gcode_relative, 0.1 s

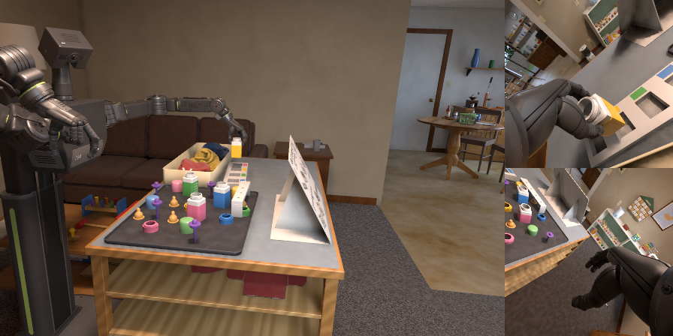R 384 -472 333, 0 0 -100, 96 29 0, 56, tips 13 5 105, 20 74 105, 5 74 105, -9 34 55, -18 33 50. L 587 511 170, 0 0 -100, -100 -9 0, 45, tips 13 -11 105, 20 -68 105, 5 -68 105, -9 -36 47, -18 -36 42. Base. Camera 839 -1154 521, -10 96 -27, 99 11 4

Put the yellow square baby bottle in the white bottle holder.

T1 G91 G1 X0.0 Y0.0 Z0.0 A0.0 B0.0 C0.0 S56.4
T2 G91 G1 X-0.2 Y-0.1 Z-10.6 A0.0 B0.0 C0.0 S29.7
